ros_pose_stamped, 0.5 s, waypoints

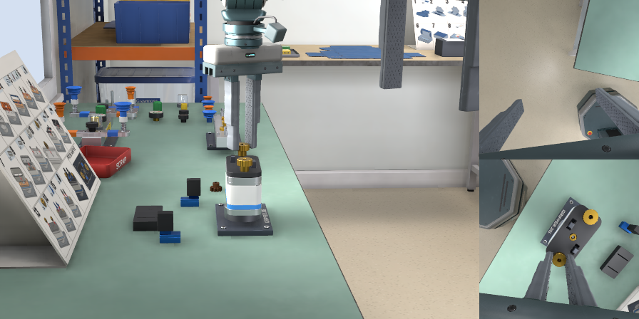R 607 -120 130, 0 0 -100, 100 10 0, 23. L 622 403 307, 0 0 -100, 0 -100 0, 128. Base. Camera 1125 1062 439, -39 -89 -26, -92 40 1
right_pose: {position: {x: 0.6067, y: -0.1201, z: 0.1301}, orientation: {x: 0.672, y: 0.740, z: -0.001, w: 0.002}}
right_gripper: {position: 0.0234}
left_pose: {position: {x: 0.6219, y: 0.4031, z: 0.3072}, orientation: {x: 1.000, y: 0.000, z: -0.001, w: 0.001}}
left_gripper: {position: 0.1280}
base: {forward: 0.0000, left: 0.0000, turn_left: 0.000}

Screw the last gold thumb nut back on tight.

right_pose: {position: {x: 0.6063, y: -0.1197, z: 0.1285}, orientation: {x: 0.675, y: 0.738, z: -0.001, w: 0.002}}
right_gripper: {position: 0.0344}
left_pose: {position: {x: 0.6220, y: 0.4032, z: 0.3071}, orientation: {x: 1.000, y: 0.000, z: -0.001, w: 0.001}}
